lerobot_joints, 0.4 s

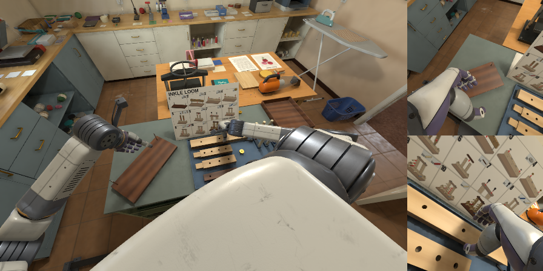R joints -17 58 -16 111 12 -55 69, 412 -417 929, 0 0 -100, 90 -43 0, 62, tips 15 9 124, 21 85 125, 4 85 125, -12 86 122, -26 82 111. L joints 52 21 -61 111 43 -96 107, 483 -26 1127, -19 -51 -84, -82 -38 42, 56, tips 15 -11 124, 21 -82 126, 4 -82 126, -13 -83 121, -27 -85 109. Torso joints 910. Base. Camera 107 -43 1610, 45 -34 -83, -61 -79 0
{"right_j1.pos": -16.8, "right_j2.pos": 58.1, "right_j3.pos": -15.7, "right_j4.pos": 110.9, "right_j5.pos": 11.6, "right_j6.pos": -54.5, "right_j7.pos": 68.8, "right_grip.pos": 64, "right_thumb_x.pos": 15.0, "right_thumb_y.pos": 8.6, "right_thumb_z.pos": 124.4, "right_index_x.pos": 20.8, "right_index_y.pos": 85.0, "right_index_z.pos": 125.2, "right_middle_x.pos": 4.0, "right_middle_y.pos": 85.3, "right_middle_z.pos": 125.1, "right_ring_x.pos": -12.3, "right_ring_y.pos": 86.3, "right_ring_z.pos": 122.0, "right_little_x.pos": -26.4, "right_little_y.pos": 82.5, "right_little_z.pos": 110.9, "left_j1.pos": 51.8, "left_j2.pos": 20.7, "left_j3.pos": -61.1, "left_j4.pos": 110.9, "left_j5.pos": 42.7, "left_j6.pos": -96.5, "left_j7.pos": 106.9, "left_grip.pos": 58, "left_thumb_x.pos": 14.9, "left_thumb_y.pos": -11.2, "left_thumb_z.pos": 123.9, "left_index_x.pos": 21.1, "left_index_y.pos": -82.1, "left_index_z.pos": 125.8, "left_middle_x.pos": 4.2, "left_middle_y.pos": -82.0, "left_middle_z.pos": 125.7, "left_ring_x.pos": -12.5, "left_ring_y.pos": -82.8, "left_ring_z.pos": 121.2, "left_little_x.pos": -27.3, "left_little_y.pos": -85.0, "left_little_z.pos": 109.1, "t1.pos": 909.6, "forward.pos": 0.0, "left.pos": 0.0, "turn_left.pos": 0.0}

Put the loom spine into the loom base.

{"right_j1.pos": -15.3, "right_j2.pos": 53.5, "right_j3.pos": -18.1, "right_j4.pos": 105.0, "right_j5.pos": 7.9, "right_j6.pos": -51.0, "right_j7.pos": 67.8, "right_grip.pos": 64, "right_thumb_x.pos": 15.0, "right_thumb_y.pos": 7.9, "right_thumb_z.pos": 124.4, "right_index_x.pos": 20.8, "right_index_y.pos": 84.7, "right_index_z.pos": 125.1, "right_middle_x.pos": 4.0, "right_middle_y.pos": 85.5, "right_middle_z.pos": 125.1, "right_ring_x.pos": -12.3, "right_ring_y.pos": 86.1, "right_ring_z.pos": 122.0, "right_little_x.pos": -26.8, "right_little_y.pos": 84.1, "right_little_z.pos": 109.6, "left_j1.pos": 51.8, "left_j2.pos": 20.7, "left_j3.pos": -61.1, "left_j4.pos": 110.9, "left_j5.pos": 42.7, "left_j6.pos": -96.5, "left_j7.pos": 106.9, "left_grip.pos": 58, "left_thumb_x.pos": 15.3, "left_thumb_y.pos": -10.4, "left_thumb_z.pos": 124.8, "left_index_x.pos": 21.1, "left_index_y.pos": -82.3, "left_index_z.pos": 125.8, "left_middle_x.pos": 3.8, "left_middle_y.pos": -82.5, "left_middle_z.pos": 125.9, "left_ring_x.pos": -12.5, "left_ring_y.pos": -82.9, "left_ring_z.pos": 121.2, "left_little_x.pos": -28.1, "left_little_y.pos": -84.2, "left_little_z.pos": 108.9, "t1.pos": 909.7, "forward.pos": 0.1, "left.pos": 0.1, "turn_left.pos": 0.0}
